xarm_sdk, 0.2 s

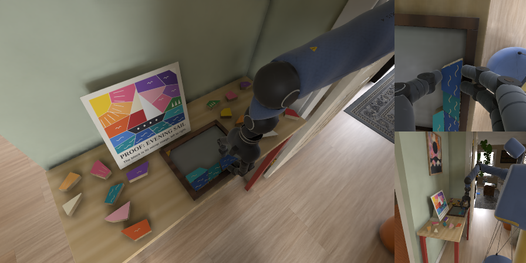R 574 -21 37, 9 2 -100, -92 -38 -9, 31, tips 0 -43 177, 15 10 174, -15 10 174. Base. Camera 308 216 629, 57 -21 -80, -26 -96 7
arm.set_servo_cartesian([574.3, -21.0, 37.1, -174.9, -0.9, -67.6])
arm.set_gripper_position(173)
arm.move_thumb(0.0, -43.2, 177.3)
arm.move_index(15.2, 10.4, 174.4)
arm.move_middle(-15.2, 10.2, 174.4)
base.move(0.0, 0.0, 0.0)

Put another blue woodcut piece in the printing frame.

arm.set_servo_cartesian([573.5, -20.8, 35.1, -174.3, -0.8, -67.6])
arm.set_gripper_position(91)
arm.move_thumb(0.0, -36.0, 176.2)
arm.move_index(15.2, 5.5, 172.4)
arm.move_middle(-15.2, 5.3, 172.3)
